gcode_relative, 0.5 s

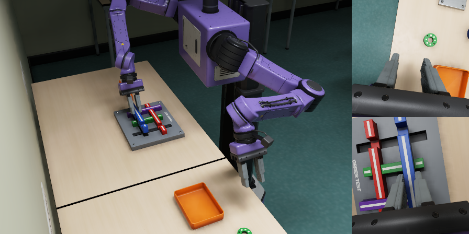R 388 41 68, -3 45 -89, 100 7 0, 19. L 171 630 134, -3 42 -91, 100 7 0, 42. Base. Camera 633 1354 936, -25 -79 -57, -95 32 -3

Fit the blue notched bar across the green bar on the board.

T1 G91 G1 X0.2 Y0.3 Z-17.9 A0.0 B0.0 C0.0 S0.0
